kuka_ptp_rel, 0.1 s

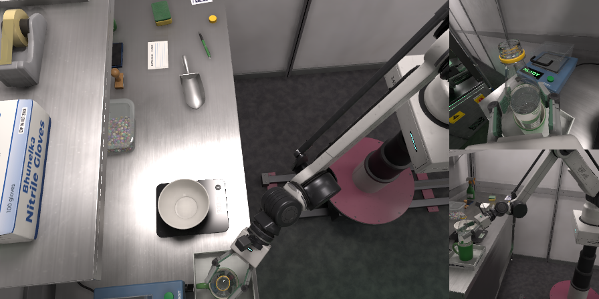R joints -27 49 146 39 29 -42, 786 470 1060, 64 67 -38, 72 -70 0, 56. Torso joints 430. Base. Camera 768 484 1964, -2 -39 -92, -100 9 -1

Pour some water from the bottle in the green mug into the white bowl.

PTP_REL {A1 0.05, A2 -1.48, A3 -1.52, A4 0.06, A5 0.04, A6 -0.07}
GRIP(46.9)
